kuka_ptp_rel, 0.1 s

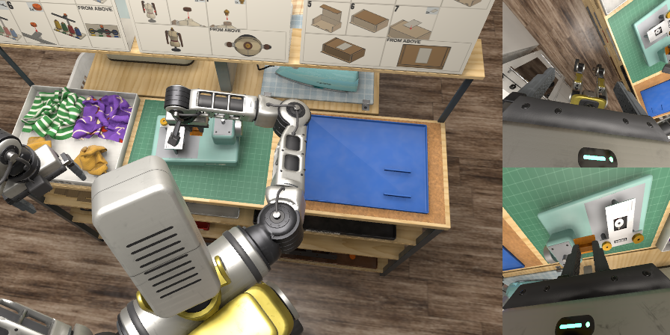R joints 76 47 -67 101 -108 105 92, 480 -245 157, 13 -12 -98, 68 73 0, 23. L joints 126 29 -83 86 -57 114 -114, 386 118 422, 0 0 -100, 0 -100 0, 110. Torso joints 445. Base. Camera -152 -64 1236, 36 -20 -91, -60 -80 -7

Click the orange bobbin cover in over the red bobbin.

R: PTP_REL {A1 0.26, A2 -3.81, A3 -0.92, A4 -4.21, A5 -1.35, A6 -1.05, A7 -1.35}
R: GRIP(0.0)
